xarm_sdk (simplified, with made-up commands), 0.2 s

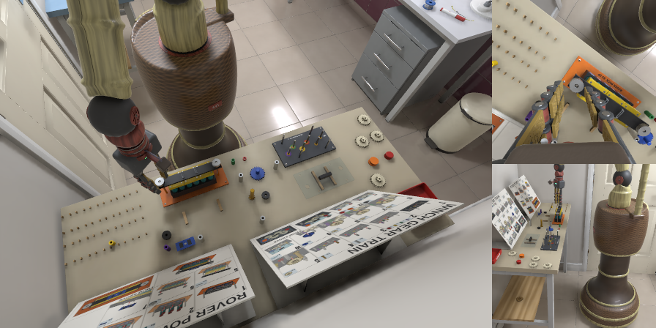R 432 -317 123, 1 0 -100, -43 90 0, 35. Base. Camera 812 -298 774, -38 29 -88, 57 82 2
arm.set_servo_cartesian([431.9, -316.8, 122.6, -179.8, 0.5, -154.7])
arm.set_gripper_position(228)
base.move(0.0, 0.0, 0.0)

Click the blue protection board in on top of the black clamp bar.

arm.set_servo_cartesian([474.0, -322.8, 129.1, -179.7, 0.2, -143.5])
arm.set_gripper_position(209)
base.move(0.0, 0.1, 0.0)
